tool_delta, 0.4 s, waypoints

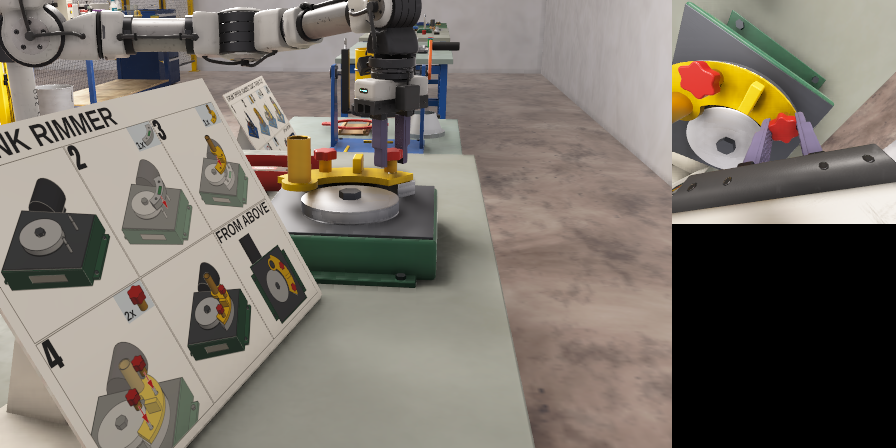R 83 252 1117, 0 100 -1, 78 0 63, 32. Base. Camera 369, 0 31 95, 100 1 0

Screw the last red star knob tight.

R501500500499501612468 B500500500
